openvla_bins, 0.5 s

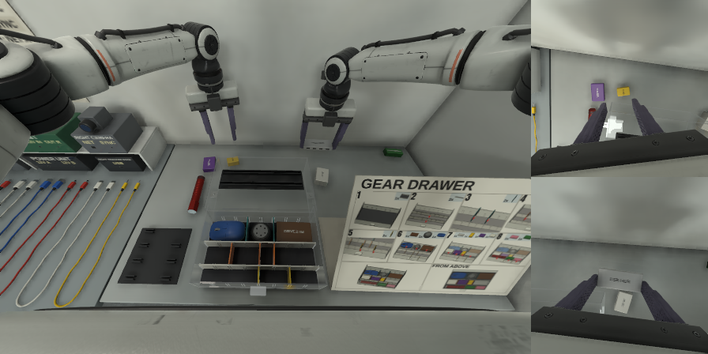R 183 -114 617, 4 51 86, 99 6 -8, 99. L -138 -130 583, 0 62 79, 96 -21 16, 58. Base. Head 0 52. Camera 515, 0 -62 -79

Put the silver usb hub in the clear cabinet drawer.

93 158 74 115 133 114 184 128 128 128 128 128 128 116 128 128 128 128 128
